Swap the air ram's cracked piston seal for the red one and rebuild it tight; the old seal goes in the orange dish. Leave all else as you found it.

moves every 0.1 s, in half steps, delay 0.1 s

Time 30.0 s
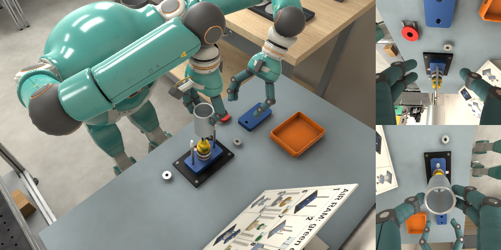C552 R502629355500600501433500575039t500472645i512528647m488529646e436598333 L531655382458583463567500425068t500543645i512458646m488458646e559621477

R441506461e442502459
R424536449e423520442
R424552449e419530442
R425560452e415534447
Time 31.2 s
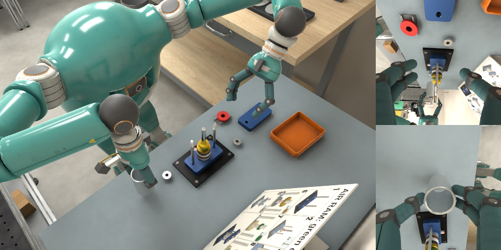C552 R463665331500600500433500575039t500472645i512528647m488529646e391616311 L530655381458582462567500425068t500543645i512458646m488458646e559621477

R498534499
R500514500
R500504500
hold
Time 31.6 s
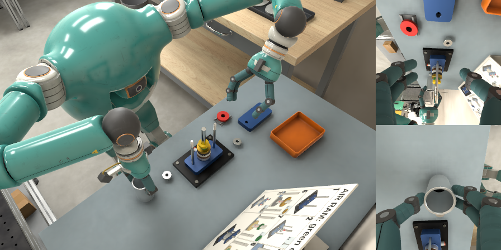C552 R463669330500600500433500575039t500472645i512528647m488529646e391618310 L530655381458582462567500425068t500543645i512458646m488458646e559622477

hold
R502504501t500509498i500493499m500493499 Lt500495500i500505500m500505500
Rt500499500i500499500m500499500
Rt500498500i500502500m500501500 Lt500495500i500505500m500505500
R500498500t500498500i500503500m500503500 Lt500497500i500502500
R500480500t500497500i500504500m500504500 Lt500492499i500506500m500506500
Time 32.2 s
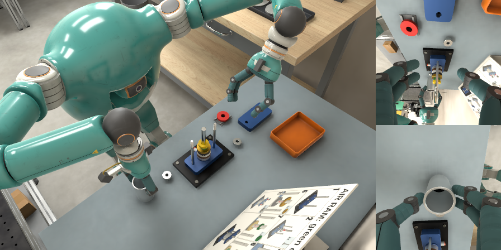C552 R463670331500600501433500575043t500470646i512530647m488530647e391618310 L530655381458582462567500425059t500539645i512463646m488463646e559622477

R504460502t500492500i500507500m500508500 L498500499499500502500t500496500i500503500m500503500
R520446514t500484500i500515500m500515500 L487502490496500505500t500501500i500500501m500499500
R540442528t500478500i500522500m500522500 L473508474494500508500i500498500m500498500
R565464541t500474500i500526500m500526500 L454514456490500513500
